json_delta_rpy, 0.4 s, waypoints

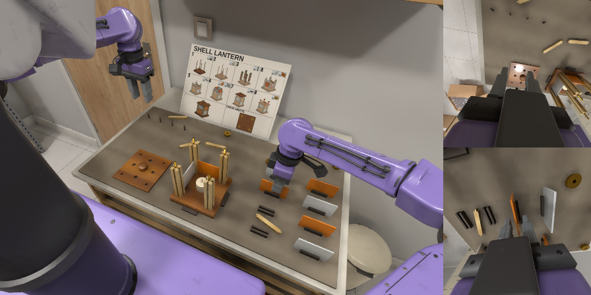R 481 -154 65, 0 0 -100, 100 -1 0, 24. L 520 341 217, 0 0 -100, 0 -100 0, 40. Base. Camera 39 -136 626, 65 26 -71, 40 -92 3

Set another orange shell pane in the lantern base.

{"right": {"position": {"x": -0.2, "y": 0.6, "z": -1.2}, "rotation": {"roll": 0.2, "pitch": 0.0, "yaw": 0.5}, "grip": 0.00}, "left": {"position": {"x": -0.3, "y": 0.1, "z": 0.1}, "rotation": {"roll": 0.0, "pitch": 0.1, "yaw": -0.4}}, "base": {"forward": 0.3, "left": 0.0, "turn_left": 0.0}}
